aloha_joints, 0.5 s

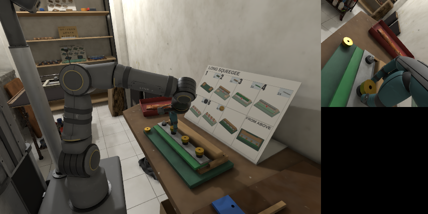R joints -65 10 -81 104 47 85 -108, 409 47 929, 0 0 -100, 13 99 0, 13, tips 12 21 104, 13 55 105, 6 38 53. Torso joints 387. Base. Camera 204 -505 1280, 24 88 -40, 96 -29 -5
[-1.142, 0.181, -1.422, 1.807, 0.819, 1.475, -1.880, 0.16, 0.012, 0.021, 0.104, 0.013, 0.055, 0.105, 0.006, 0.038, 0.053, 0.387, 0.000, 0.000, 0.000]

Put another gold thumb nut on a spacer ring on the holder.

[-0.947, -0.322, -0.944, 2.027, 0.313, 0.927, -1.081, 0.00, 0.015, 0.030, 0.102, 0.014, 0.047, 0.103, 0.006, 0.038, 0.053, 0.387, 0.000, 0.000, 0.000]
